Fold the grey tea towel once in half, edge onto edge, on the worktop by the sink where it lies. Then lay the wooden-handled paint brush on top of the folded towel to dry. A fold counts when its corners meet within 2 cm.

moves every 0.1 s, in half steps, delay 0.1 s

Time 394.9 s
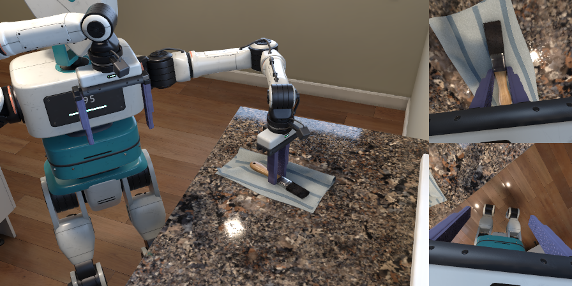C537 R440659471500600500408500461128e366607475 L535723499500600500428500431028e531665574

hold
hold
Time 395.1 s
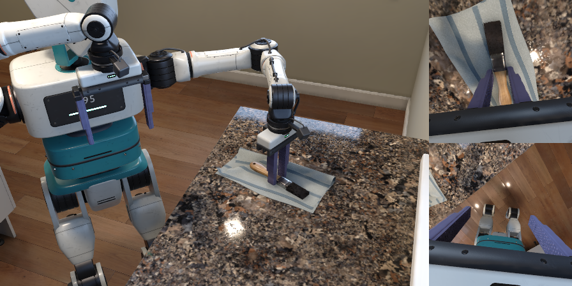C537 R440659471500600500408500461128e366607475 L535723499500600500428500431043e531665574

hold
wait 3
L500494500
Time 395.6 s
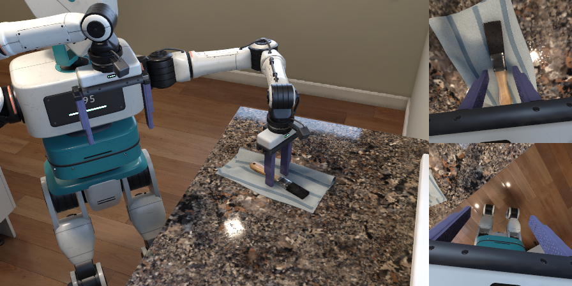C537 R440659471500600500408500461128e366607475 L535723499500600500428500431052e531665574

L500464500
L500434500500500500506
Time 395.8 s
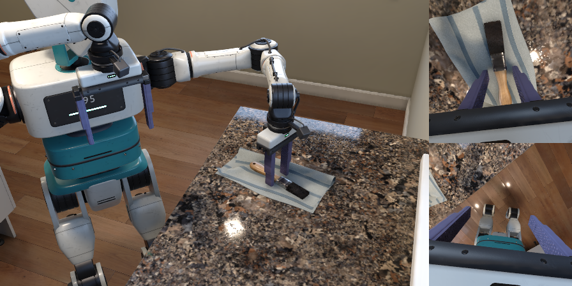C537 R440659471500600500408500461128e366607475 L535722500500600500428500431052e531665574

L494426504
L489430510500500500512
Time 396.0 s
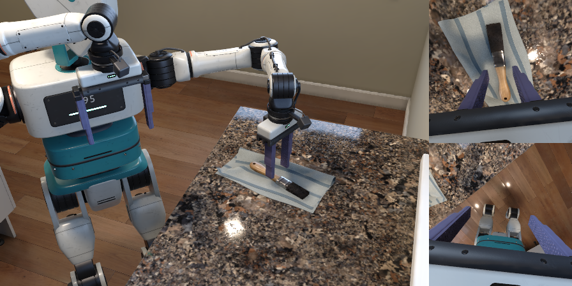C537 R440659471500600500408500461128e366607475 L535713500500600499428500431052e531664573

L481434517
L471436524502500501505
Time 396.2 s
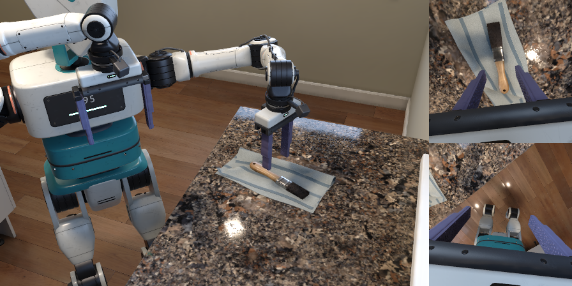C537 R440659471500600500408500461128e366607475 L534706501500600499428500431064e531662573

L462440529
L460446532e497484512
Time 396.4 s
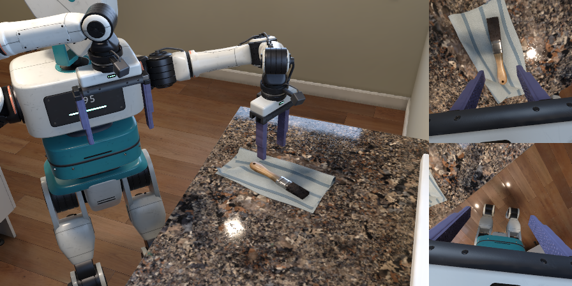C537 R440659471500600500408500461128e366607475 L530699504500600500428500431070e531661573

L476468522e497486512
L492490507
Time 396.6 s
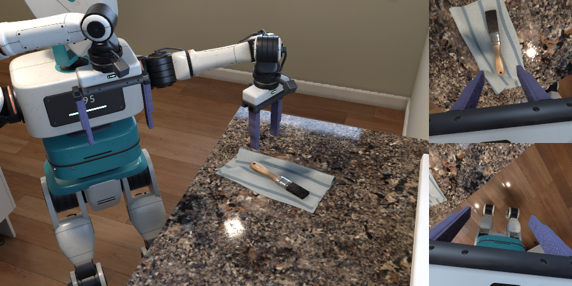C537 R440659471500600500408500461128e367607475 L526693507500600499428500431070e531659574

hold
hold
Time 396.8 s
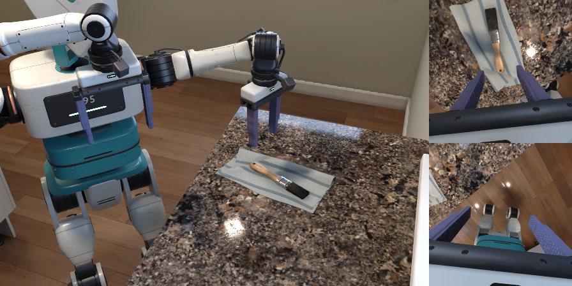C537 R440659471500600500408500461128e367607475 L526693507500600500428500431070e530659575

hold
hold
